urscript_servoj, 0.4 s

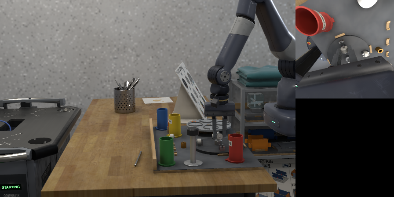R joints -21 42 108 0 31 -63, 400 129 87, -1 0 -100, 99 -11 -1, 23. Torso joints 520. Base. Camera 752 1704 534, -5 -98 -19, -100 6 -3
servoj([-0.3602, 0.7304, 1.8820, 0.0025, 0.5343, -1.1008])
rq_move(202)
set_torso([0.520])
set_base([0.000, 0.000, 0.0000])

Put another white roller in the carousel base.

servoj([-0.3850, 0.7464, 1.9015, 0.0013, 0.4947, -1.1442])
rq_move(207)
